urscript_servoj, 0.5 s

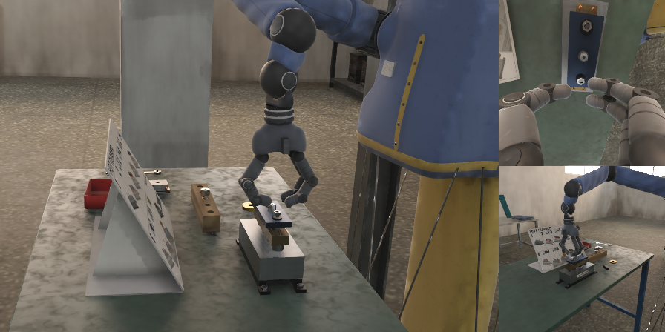R joints 108 -6 -106 91 -71 21 17, 636 283 167, -7 1 -100, -99 15 7, 24, tips 0 -28 159, 15 18 160, -15 18 160. Torso joints 724. Base. Camera 1184 1355 604, -39 -88 -29, -92 39 5
servoj([1.8769, -0.1118, -1.8433, 1.5891, -1.2384, 0.3624, 0.2935])
rq_move(215)
set_thumb([0.000, -0.028, 0.159])
set_index([0.015, 0.018, 0.160])
set_middle([-0.015, 0.018, 0.160])
set_torso([0.724])
set_base([0.000, 0.000, 0.0000])

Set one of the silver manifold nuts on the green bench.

servoj([1.8689, -0.1146, -1.8511, 1.5870, -1.2346, 0.3500, 0.2905])
rq_move(229)
set_thumb([0.000, -0.021, 0.159])
set_index([0.015, 0.017, 0.159])
set_base([0.000, 0.000, -0.0003])
